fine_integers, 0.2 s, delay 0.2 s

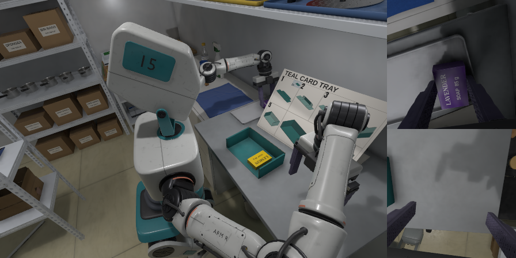R 419 -292 1011, 0 1 -100, 11 -99 -1, 128. L 625 299 889, 4 -24 -97, 100 3 3, 54. Base. Camera 101 -528 1538, 7 76 -64, 96 -22 -15
41896,-29238,101147,-31304,-1711,4,12795,62527,29906,88900,20522,20973,-2175,5353,0,0,0

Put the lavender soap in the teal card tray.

41881,-29255,101152,-31303,-1710,4,12795,58736,29062,93019,21232,20305,-2265,4748,-1,1,2
